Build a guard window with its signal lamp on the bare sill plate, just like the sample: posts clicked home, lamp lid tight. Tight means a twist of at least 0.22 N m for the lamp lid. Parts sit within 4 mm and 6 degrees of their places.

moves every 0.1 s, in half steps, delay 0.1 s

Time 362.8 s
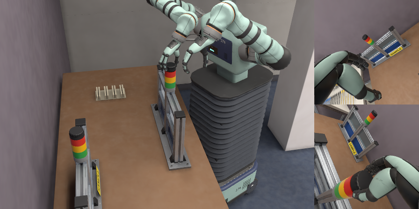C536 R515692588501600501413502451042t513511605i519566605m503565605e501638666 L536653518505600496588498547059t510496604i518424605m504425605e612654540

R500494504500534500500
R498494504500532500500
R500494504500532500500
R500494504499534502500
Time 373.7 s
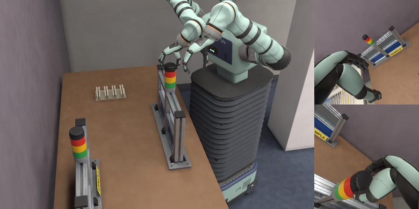C536 R515692588501600500400501506042t512510604i518565605m503564605e518631658 L535653518505600496588498547059t510496604i518424605m504425605e612655540

hold
R501496503502498501500t501518498i500490499m501496499
Rt500506500i500497500m500499500
R501496503500496500500t500499500i500501500m500501500
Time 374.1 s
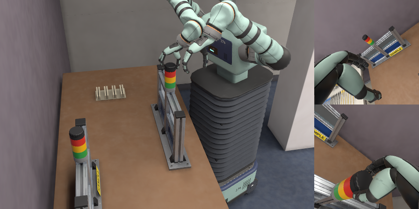C536 R515692588500600500400500506042t512510604i518565605m503564605e518631658 L535653519505600496588498547059t510496604i518424605m504425605e612655540

R501498503501492498500t500499500i500501500m500501500
R501498503501472498500t500499500i500502500m500502500
R501498503500450500500t500498500i500502500m500503500e444520524
R503498503500426500500t500495500i500506500m500507500
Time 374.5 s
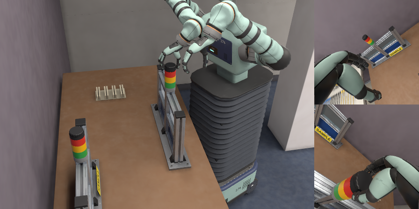C536 R515692588500600500401500484047t512508605i518567605m503567605e512633661 L535653518505600496588498547059t510496604i518424605m504425605e612655540

R503498503501410498500i500507500m500508500
R501498503499404497500t500497500m501506500
R501498503498402499500
R501498503498402499500
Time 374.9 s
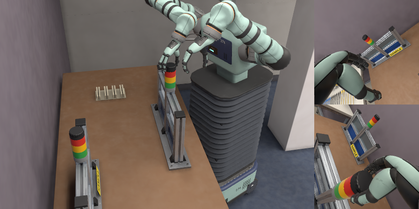C536 R515692588500600501436501423058t512504605i518574605m503574605e492646671 L535653519505600496588498547059t510496604i518424605m504425605e612655540

R501496503501402498500t500501500
R503498503501402498500
R503498503499402497500
R500498504499402497500e480582491
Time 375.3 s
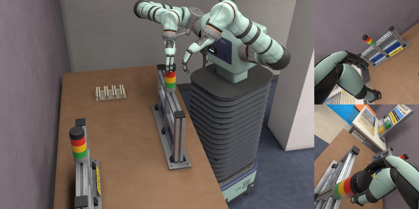C536 R516692588499600501505501400058t512504604i518574605m504574605e482663676 L535653519505600496588498547059t510496604i518424605m504425605e612655540

R500498504501402498500
R501498503500402500500
R501498503498406499500
R503500503501420498500
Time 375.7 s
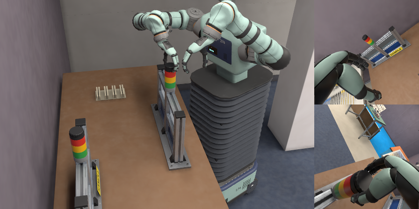C536 R515692589499600500571501430057t512504605i518574605m504574605e483675669 L535653519505600496588498547059t510496604i518424605m504425605e612655540

R503498503501438498500
R501498503500466500500
R501498503499488502500
hold
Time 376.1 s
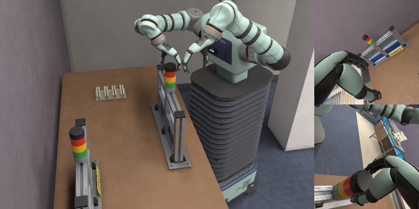C536 R516692589500600500589500455057t512504605i518574605m504574605e486676663 L535653518505600496588498547059t510496604i518424605m504425605e612655540

hold
R500496504500502500500t501503500i500497500m500497500
R500496504500504500500t501508500i500492500m500492500
Rt500512500i500488500m500488500
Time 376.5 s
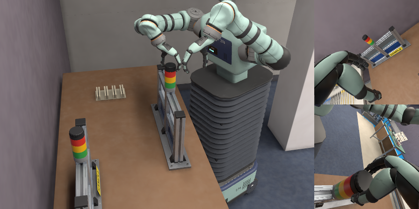C536 R516692589500600500588500453052t513507605i518571605m504572606e486676664 L535653519505600496588498547059t510496604i518424605m504425605e612655540

R500498504500506500500t500511500i500489500m500489500
R500498504500528500500t500503500i500498500m500499500
R501498503500552500500t501512498i500494499m500498498
R498498504500574500500t502521496i499489498m500495498
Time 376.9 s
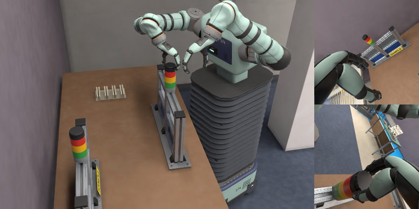C536 R516692589499600500577501436044t512510605i518567606m504567606e483675668 L535653518505600496588498547059t510496604i518424605m504425605e612655540

R498498504500590500500t503522496i499488498
R501496503500596500500t502523495i499485497m500491498e491460537
R501496503498598499500i499484497m500490498
R501496503498598499500
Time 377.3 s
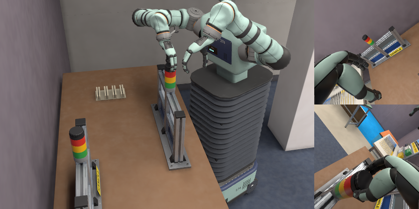C536 R516692588500600501516501401042t512512604i518566605m503567605e481666676 L535653519505600496588498547059t510496604i518424605m504425605e612654540

R499496502500598500500m500491498
R499496502500598500500
R499496502500598500500
R499496502499598502500
